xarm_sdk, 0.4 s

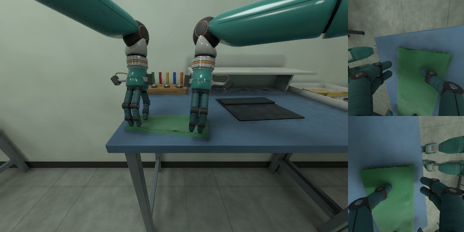R 490 -64 880, -30 9 -95, -94 14 31, 59, tips 0 -38 145, 12 38 147, -12 38 146. L 519 106 880, -31 0 -95, 94 -14 -31, 59, tips 0 39 145, 12 -38 146, -12 -37 147. Base. Head 0 29. Camera 199 0 1062, 88 0 -48, 0 -100 0
right.set_servo_cartesian([490.2, -64.0, 879.6, 162.2, 2.5, -99.3])
right.set_gripper_position(399)
right.move_thumb(0.0, -38.5, 145.3)
right.move_index(11.5, 37.7, 146.6)
right.move_middle(-11.5, 37.8, 146.4)
left.set_servo_cartesian([519.0, 105.9, 880.1, -162.2, 2.8, 82.2])
left.set_gripper_position(398)
left.move_thumb(0.0, 38.6, 145.4)
left.move_index(11.5, -37.5, 146.4)
left.move_middle(-11.5, -37.4, 146.8)
base.move(0.0, 0.0, 0.0)
head.move(0.0, 28.5)

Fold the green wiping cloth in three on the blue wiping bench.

right.set_servo_cartesian([483.8, -65.0, 878.5, 162.1, 2.5, -98.8])
right.set_gripper_position(407)
right.move_thumb(0.0, -38.6, 145.8)
right.move_index(11.5, 38.0, 146.7)
right.move_middle(-11.5, 38.2, 146.5)
left.set_servo_cartesian([508.4, 105.2, 878.0, -161.8, 2.8, 83.0])
left.set_gripper_position(408)
left.move_thumb(0.0, 39.4, 145.6)
left.move_index(11.5, -37.7, 146.4)
left.move_middle(-11.5, -38.1, 146.8)
base.move(0.1, -0.1, 0.0)
